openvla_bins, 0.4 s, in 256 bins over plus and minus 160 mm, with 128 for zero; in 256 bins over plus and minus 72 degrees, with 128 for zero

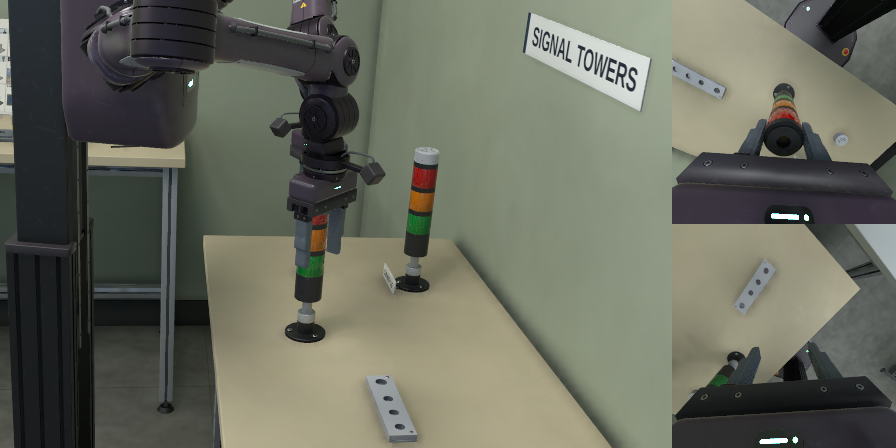R -26 41 1365, -8 94 34, -57 24 -78, 68. L -38 -38 1618, -8 94 34, -57 -33 76, 49. Base. Camera 1538, 8 -94 -34

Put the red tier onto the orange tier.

128 128 128 128 128 128 159 128 128 128 128 128 128 149 128 128 128
